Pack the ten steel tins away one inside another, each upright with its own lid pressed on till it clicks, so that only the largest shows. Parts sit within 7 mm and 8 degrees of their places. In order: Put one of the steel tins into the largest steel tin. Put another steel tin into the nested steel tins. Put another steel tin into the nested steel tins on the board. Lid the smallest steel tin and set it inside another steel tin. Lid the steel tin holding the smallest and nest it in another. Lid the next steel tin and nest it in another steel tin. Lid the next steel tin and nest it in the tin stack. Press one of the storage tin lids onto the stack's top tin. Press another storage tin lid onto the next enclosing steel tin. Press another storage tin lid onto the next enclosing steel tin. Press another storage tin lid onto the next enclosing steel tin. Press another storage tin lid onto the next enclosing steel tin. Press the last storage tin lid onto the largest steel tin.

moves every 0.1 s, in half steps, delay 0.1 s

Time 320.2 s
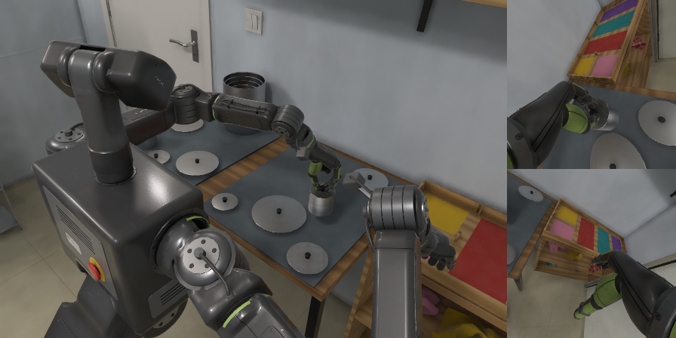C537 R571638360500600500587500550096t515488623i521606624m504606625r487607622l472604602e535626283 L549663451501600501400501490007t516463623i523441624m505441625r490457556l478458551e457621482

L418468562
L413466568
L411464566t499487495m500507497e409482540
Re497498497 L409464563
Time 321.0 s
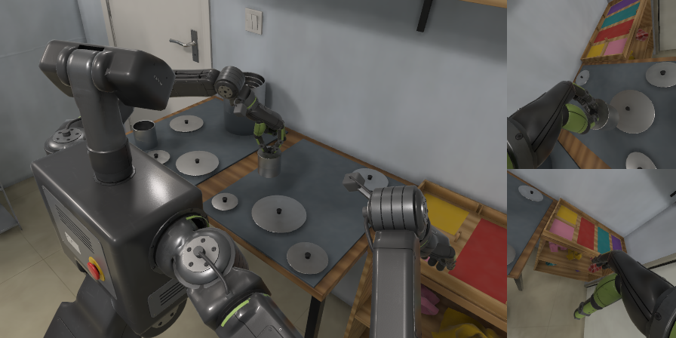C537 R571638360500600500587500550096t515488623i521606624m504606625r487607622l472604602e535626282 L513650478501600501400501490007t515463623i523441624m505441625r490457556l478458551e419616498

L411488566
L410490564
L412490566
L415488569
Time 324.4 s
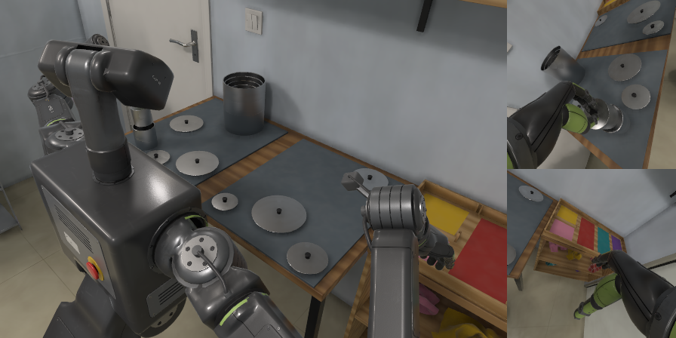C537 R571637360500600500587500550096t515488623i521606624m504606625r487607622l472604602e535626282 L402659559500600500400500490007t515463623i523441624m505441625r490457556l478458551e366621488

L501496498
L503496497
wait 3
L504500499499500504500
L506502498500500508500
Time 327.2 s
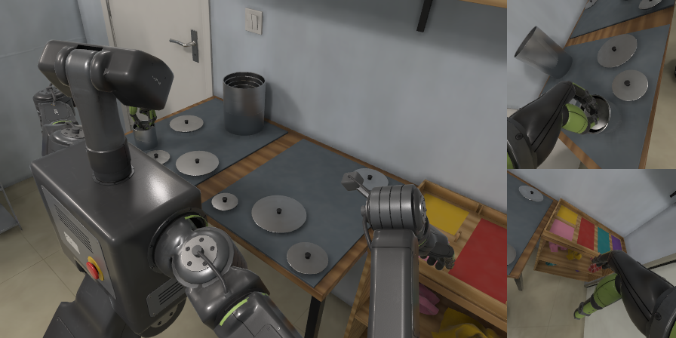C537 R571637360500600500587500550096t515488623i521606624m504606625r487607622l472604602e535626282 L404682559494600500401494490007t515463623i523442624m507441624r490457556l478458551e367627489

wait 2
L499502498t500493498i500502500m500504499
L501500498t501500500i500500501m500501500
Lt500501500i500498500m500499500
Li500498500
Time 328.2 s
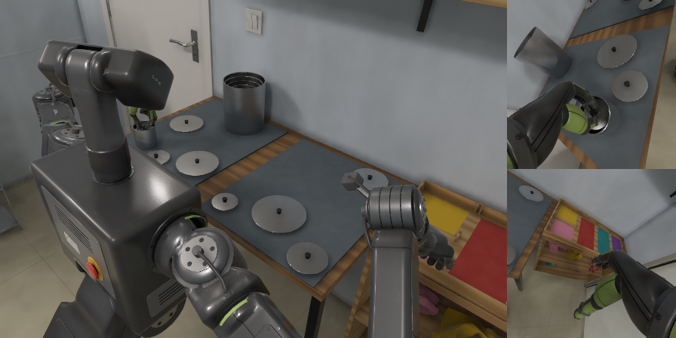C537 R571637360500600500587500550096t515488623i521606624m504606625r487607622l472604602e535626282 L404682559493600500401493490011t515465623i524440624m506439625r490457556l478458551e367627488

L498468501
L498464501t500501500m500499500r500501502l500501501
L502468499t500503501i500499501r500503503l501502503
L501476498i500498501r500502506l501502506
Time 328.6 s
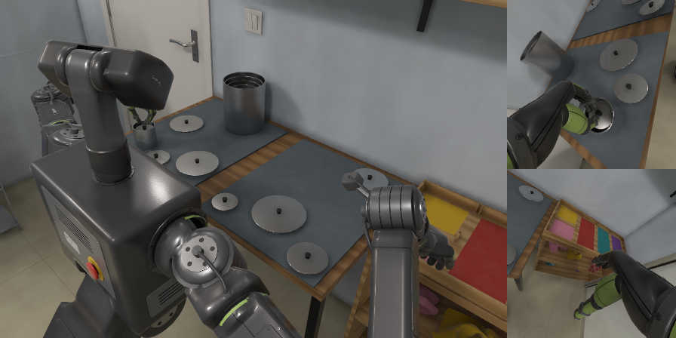C537 R571637360500600500587500550096t515488623i521606624m504606625r487607622l472604602e535626282 L404676559493600500401493490011t515465623i524440624m507439625r490458557l478459552e366626488

L501486498t500503501i500498501m500499501r500501505l500500504
Ll500501503
Lr500500502l500500502
Li500499500r500500502
L500496500t500502500i500498500m500499500r500500502l500500502
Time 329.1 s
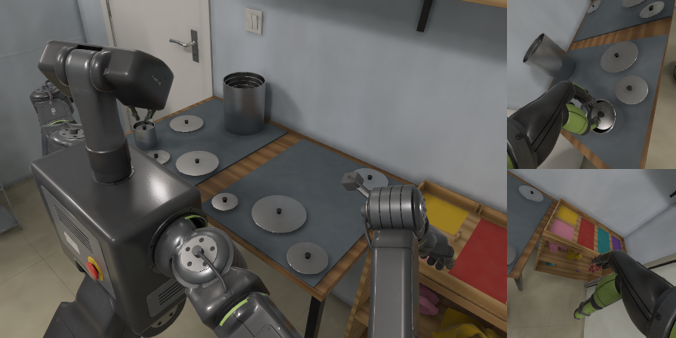C537 R571637360500600500587500550096t515488623i521606624m504606625r487607622l472604602e535626282 L404673559493600500401493490016t515468624i524438625m507438626r490459563l478460557e366625488

L502488499r500500502
L502476499
L502462499r500500501l501500501
L503452497499502498500
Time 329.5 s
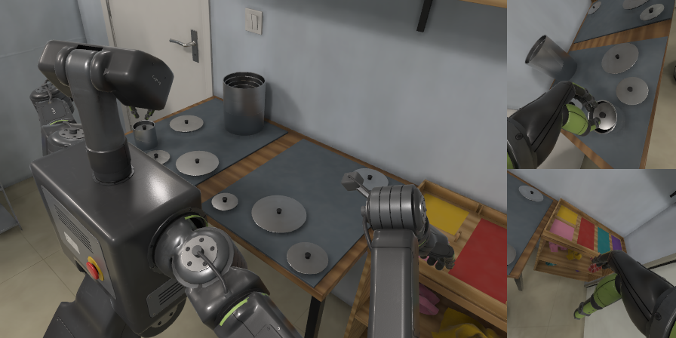C537 R571637360500600500587500550096t515488623i521606624m504606625r487607622l472604602e535626282 L404670559493600500401493490019t515470624i524436625m507437626r490459565l478461559e366624488

L513450488499506498500e498484501
L527454476499510498500e493484498
L538458466499514498500
L545464460499516498500
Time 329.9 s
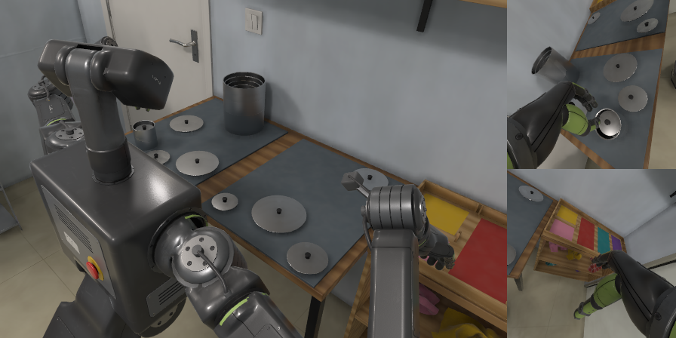C537 R571637360500600500587500550096t515488623i521606624m504606625r487607622l472604602e535626282 L408660556495600500400495496019t515470624i524436625m507437626r490459566l479461560e366622488

L548474456499516498500
L547486452499516498500
L554498441499520498500
L566504432499526496500
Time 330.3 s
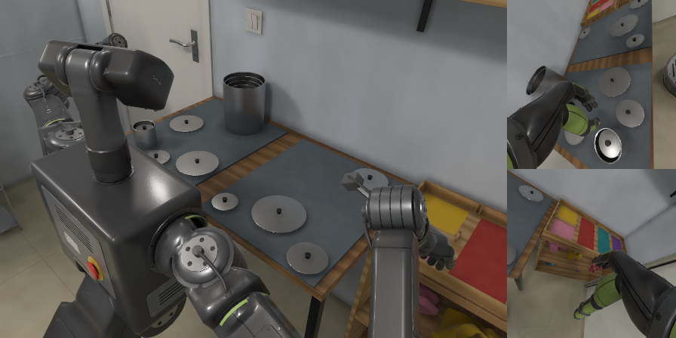C537 R571637360500600500587500550096t515488623i521606624m504606625r487607622l472604602e535626282 L418656546496600501400496508019t515470624i524436625m507437626r490459566l479461560e364621487

L573510426499532496500
L576512421497534497500
L573516419497536497500
L573518419497536497500e515504510
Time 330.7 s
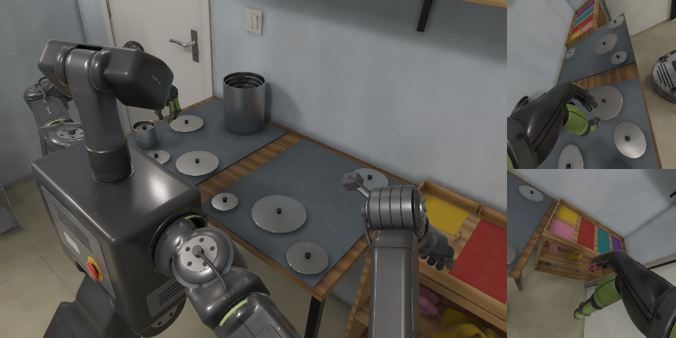C537 R571637360500600500587500550096t515488623i521606624m504606625r487607622l472604602e535626282 L434658530498600501405498531019t515470624i524436625m507437626r490459566l479461560e364622487

L573518419498536499500e525500516
L577514418499538498500
L577518418499538498500
L575522419498536499500
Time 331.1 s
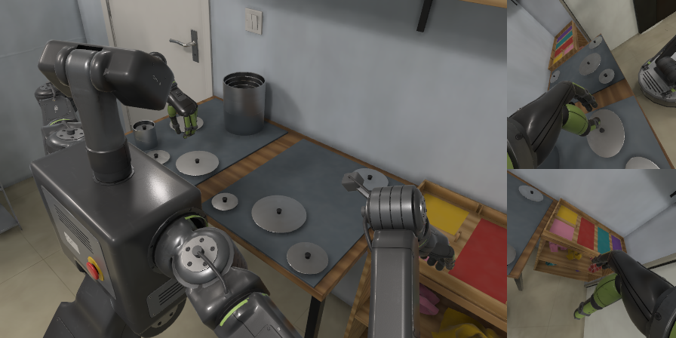C537 R571638360500600500587500550096t515488623i521606624m504606625r487607622l472604602e535626282 L450662513499600501417499556019t515470624i524436625m507437626r490459566l479461560e369623490

L573524419498536501500
L572526422500534500500
L561526429499530498500
L551526438499526498500e554512514
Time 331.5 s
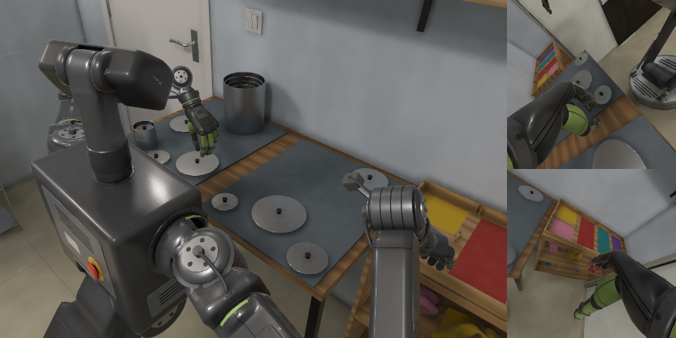C537 R571638360500600500587500550096t515488623i521606624m504606625r487607622l472604602e535626282 L466668496499600500435499576019t515470624i524436625m507437626r490459566l479461560e381627495

L548536443500524500500e553510512
L549546445500522500500e557520509
L549550445499520498500e560526506
L548548449499518498500
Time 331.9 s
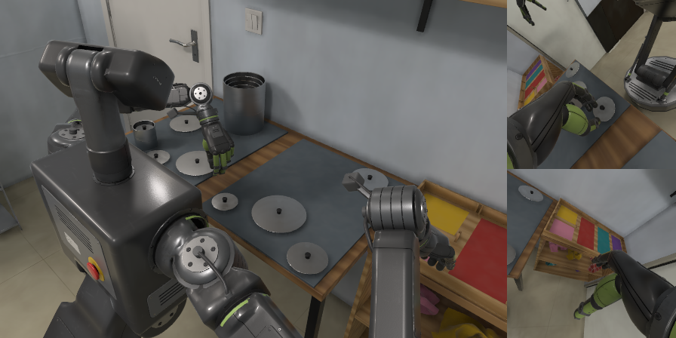C537 R571637360500600500587500550096t515488623i521606624m504606625r487607622l472604602e535626282 L479678482499600500450500587019t515470624i524436625m507437626r490459566l479461560e396632498

L533548464500514500500
L517544481500508500500
L504540493
L498534499
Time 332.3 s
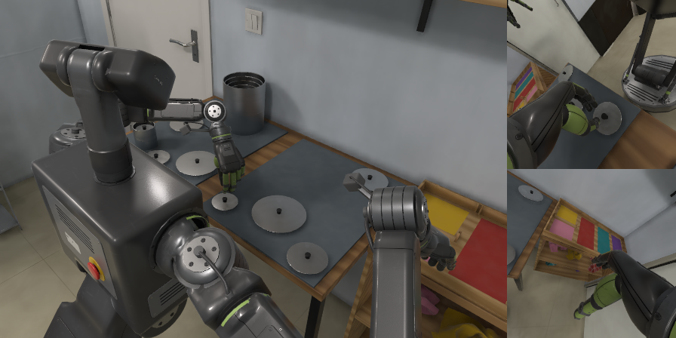C537 R571638360499600500587500550096t515488623i521606624m504606625r487607622l472604602e535626282 L484687477499600500457499590019t515470624i524436625m507437626r490459566l479461560e403635498

L496520501499500498500
hold
hold
hold
hold
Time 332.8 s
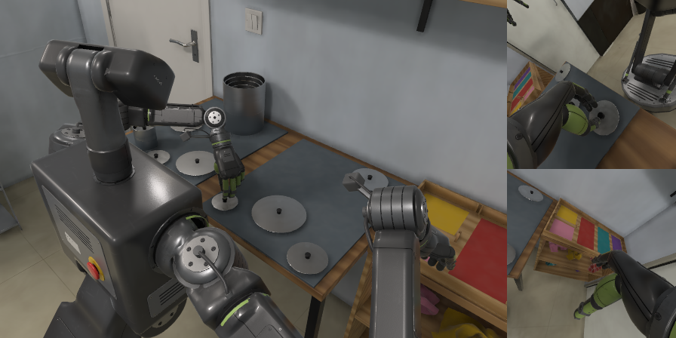C537 R571638360500600500587500550096t515488623i521606624m504606625r487607622l472604602e535626282 L484691477499600500457500590019t515470624i524436625m507437626r490459566l479461560e403638498

hold
hold
L496498501
L494500502
L496500501
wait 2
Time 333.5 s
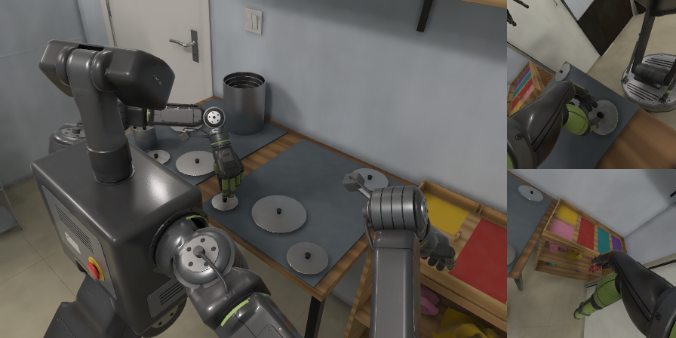C537 R571638360500600500587500550096t515488623i521606624m504606625r487607622l472604602e535626282 L483691477500600500457500590019t515470624i524436625m507437626r490459566l479461560e402638498

L496510501
L494522502
L494528502
L496524499
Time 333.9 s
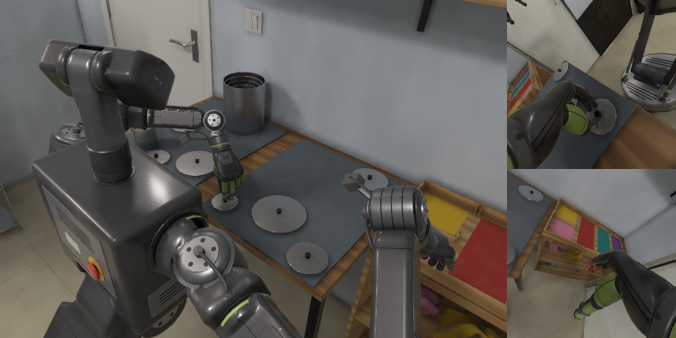C537 R571638360500600500587500550096t515488623i521606624m504606625r487607622l472604602e535626282 L483694477499600500457500590019t515470624i524436625m507437626r490459566l479461560e402639497

L498518499
L498514501
L499512502
L499512502
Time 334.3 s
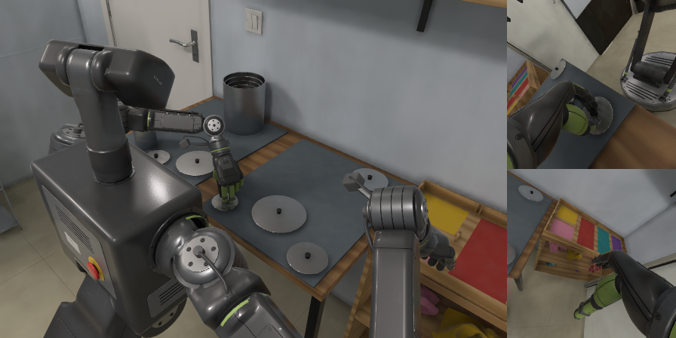C537 R571638360500600500587500550096t515488623i521606624m504606625r487607622l472604602e535626282 L483698477500600500457500590019t515470624i524436625m507437625r490459566l479461560e402641497

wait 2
Lm499499500
hold
Lt500496500i500504500m500504500
hold
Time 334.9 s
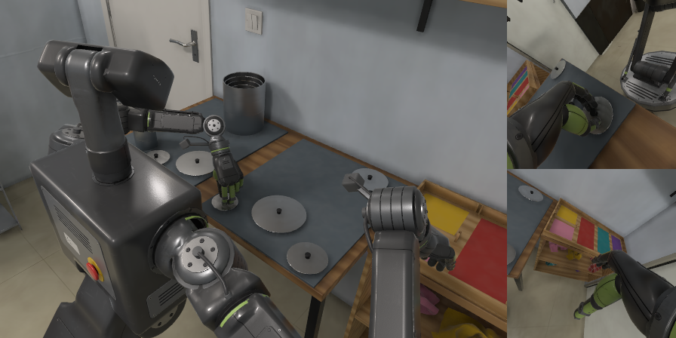C537 R571638359500600500587500550096t515488623i521606624m504606625r487607622l472604602e535626282 L483698477500600500457500590019t515470624i524436625m506436625r490459566l479461560e402641497

Li500505500m500505500
Lt499494500i500506500m500505500
Li500507500m500500499
L497512503t499492499i499508499m500499499
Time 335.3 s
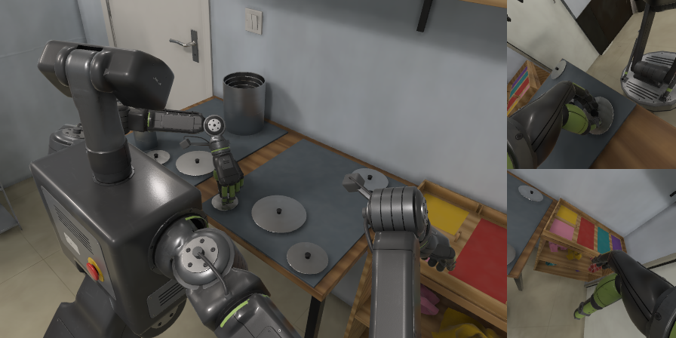C537 R571638359500600500587500550096t515488623i521606624m504606625r487607622l472604602e535626282 L483697477500600500457500590016t516470625i524438626m506441626r490459566l479461560e402641497

L497512503t499491499i499509499
L495510504t500497499i499509498
L495508504t500491497i499507497m500502499l500500499
L495506504t501485495i498509496m500506498r500500497l500500497
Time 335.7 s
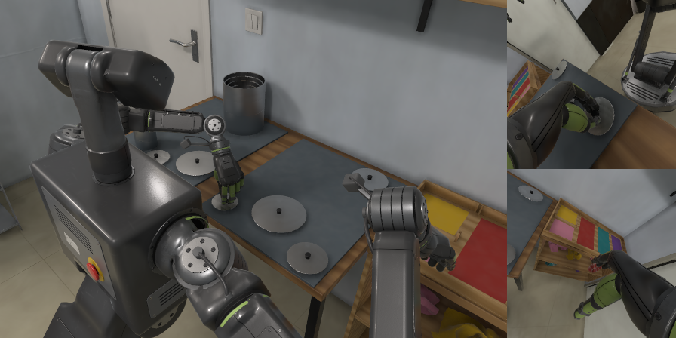C537 R571638359500600500587500550096t515488623i521606624m504606625r487607622l472604602e535626282 L483697477500600499457501590011t515467625i525443627m506440625r490459566l479461560e402641497

L497502503t502480493i497509496m500508497
L496498501r500500497l501500497
L498494501t502483494i497510496r500500497l501499498
L498488499l501499498
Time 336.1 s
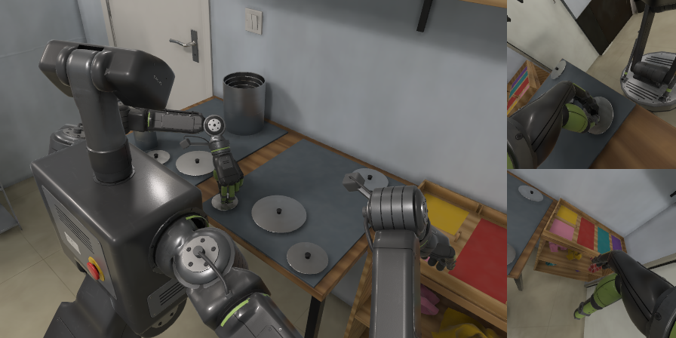C537 R571638360500600500587500550096t515488623i521606624m504606625r487607622l472604602e535626282 L483697477499600500457500590007t515464624i524443626m507441624r490460562l479460556e402641497

L498480499m499507497r500500497l500500498e497488503
L494468500e497480505
L490458503r500499497l500500498
L482446501
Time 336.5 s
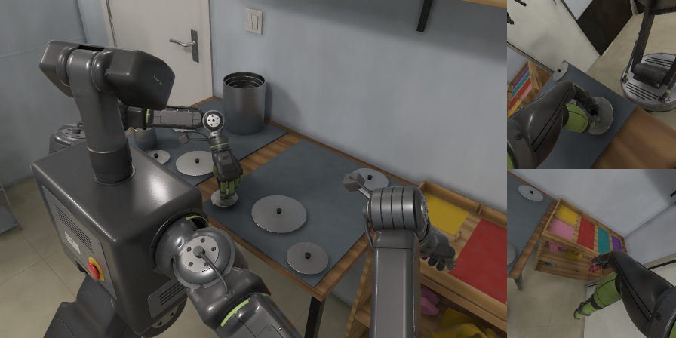C537 R571638360500600500587500550096t515488623i521606624m504606625r487607622l472604602e535626282 L482692477499600500457500590007t515464624i524443626m506442624r490460559l479460554e402639497

L473440501
L471444502r500499498l500499498
L473454501
L484474500
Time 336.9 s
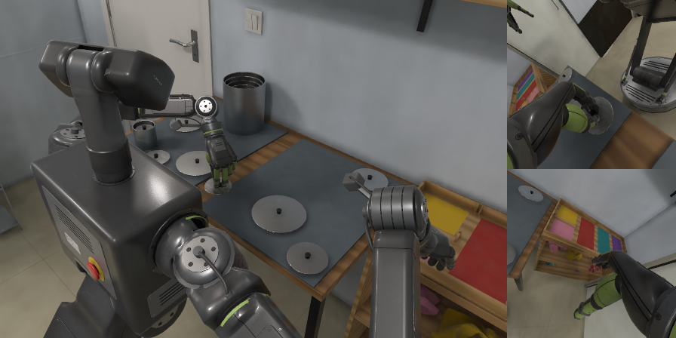C537 R571638360500600500587500550096t515488623i521606624m504606625r487607622l472604602e535626282 L477681477500600500457500590007t515464624i523443626m506442624r490458557l479459552e397634498

Lr499499499l500499499
hold
hold
hold
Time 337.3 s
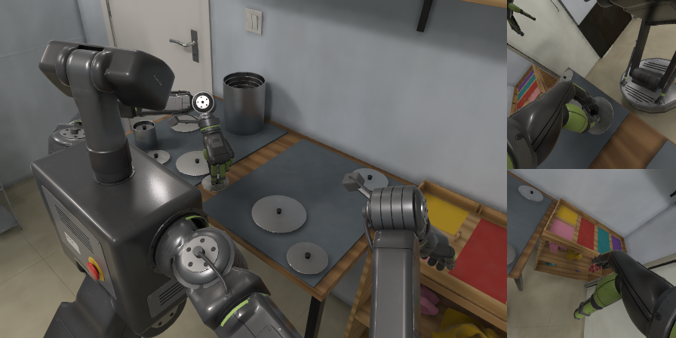C537 R571638360500600500587500550096t515488623i521606624m504606625r487607622l472604602e535626282 L476679478500600500457500590007t515464624i523443626m506442624r490457556l478458551e395633498

L498498501
B502505500
B506514500
B510525500
B514535501
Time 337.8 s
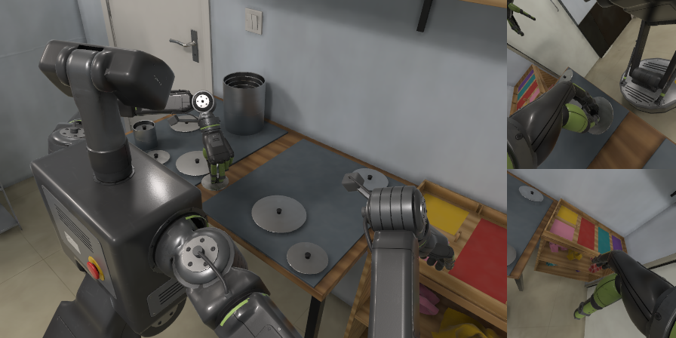C537 R571638361499600501587500550096t515488623i521606624m504606625r487607622l472604602e534626285 L475678479499600500457499590007t515464624i523443626m506442624r490457556l478458551e394633500

B518543501
Lt501484494i499509497m500508496 B521550501
B523556501
B524560501
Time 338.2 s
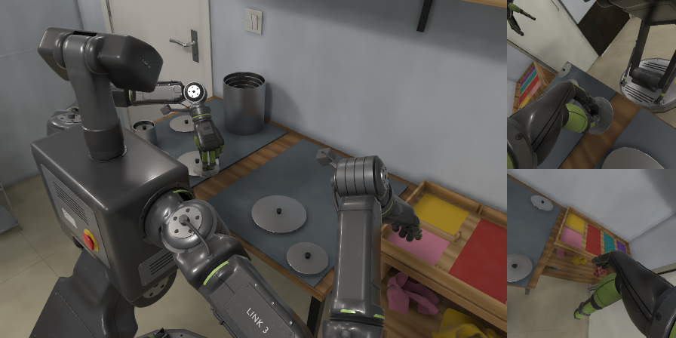C537 R561637383500600500586500550096t515488623i521606624m504606625r487607622l472604602e523626308 L465679500499600500457500590007t515464624i524443626m506442624r490457556l478458551e382633523

B525562501
B526562501
B526561501
B524558501
